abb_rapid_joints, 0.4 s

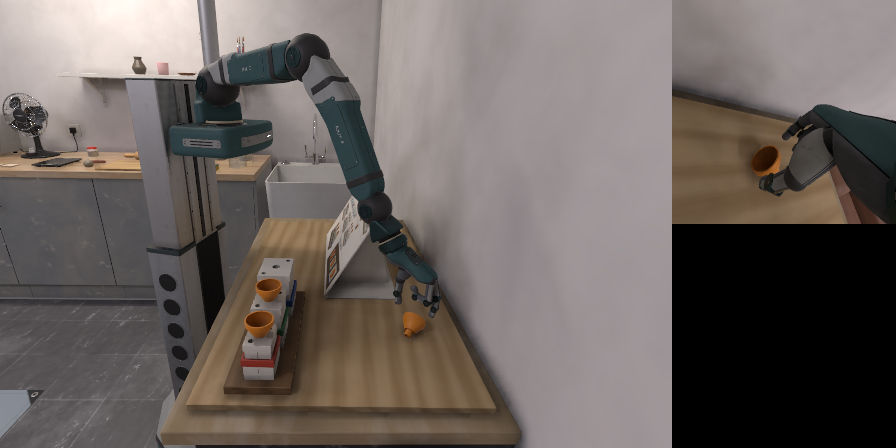R joints 25 74 79 -10 -1, 649 -254 79, -1 -1 -100, 92 -40 -1, 43, tips 15 7 125, 15 86 125, 7 44 74. Torso joints 896. Base. Camera 626 -952 528, -21 91 -36, 97 24 2
MoveAbsJ [24.6,73.9,79.3,-9.9,-1.5], vmax, fine, tool0;
g_MoveTo 43.1;
Set_thumb [14.8,7.0,124.8];
Set_index [15.4,86.4,125.5];
Set_middle [6.5,43.9,73.9];
Set_torso [896.1];
Set_base [0.0,0.0,0.0];

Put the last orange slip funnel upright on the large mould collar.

MoveAbsJ [24.6,74.5,79.0,-10.3,-1.5], vmax, fine, tool0;
g_MoveTo 43.2;
Set_thumb [14.8,7.1,124.8];
Set_index [15.6,86.5,125.9];
Set_middle [6.6,43.9,74.0];
